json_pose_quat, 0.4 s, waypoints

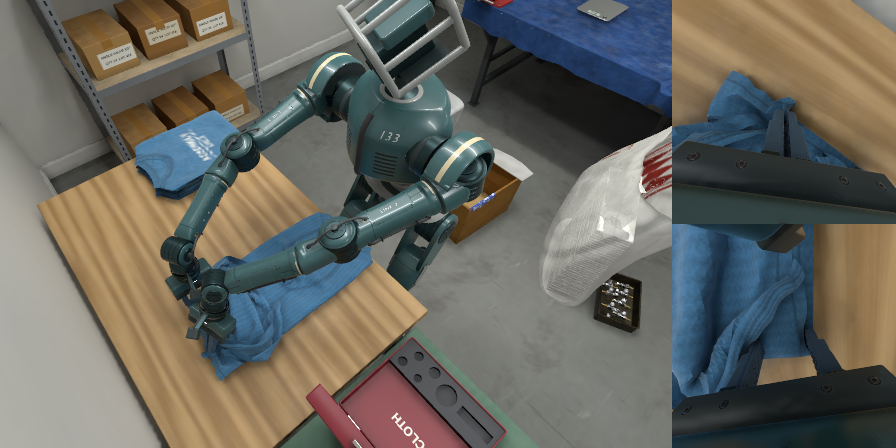R 627 -111 818, 4 9 -100, 100 0 4, 54. L 675 28 830, 37 9 -92, 28 -96 2, 4. Base. Camera 696 541 1871, -39 -46 -80, -76 65 0
{"right": {"position": [0.627, -0.111, 0.818], "rotation": [0.016, -0.706, -0.707, -0.047], "gripper": 0.054}, "left": {"position": [0.675, 0.028, 0.830], "rotation": [0.017, -0.971, -0.141, -0.195], "gripper": 0.004}, "base": [0.000, 0.000, 0.000]}

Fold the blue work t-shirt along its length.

{"right": {"position": [0.627, -0.110, 0.818], "rotation": [0.011, -0.705, -0.708, -0.044]}, "left": {"position": [0.675, 0.029, 0.831], "rotation": [0.024, -0.970, -0.142, -0.198], "gripper": 0.006}, "base": [-0.001, 0.000, 0.000]}
